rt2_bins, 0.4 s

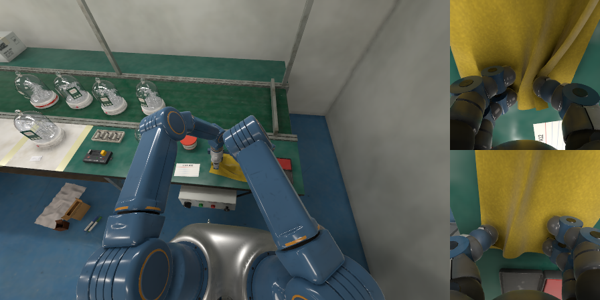R 485 -110 23, 0 0 -100, 100 0 0, 51, tips 0 -42 115, 16 33 117, -15 32 117. L 528 95 23, -6 0 -100, -100 0 6, 17, tips 0 20 114, 15 -19 116, -15 -21 116. Camera 51 7 849, 56 6 -83, 10 -99 0

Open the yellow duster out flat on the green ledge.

0 130 128 129 129 135 128 159 128 132 127 128 125 127 128 125 127 128 128 128 128 128 128 217 128 128 128 128 128 128 128 128 128
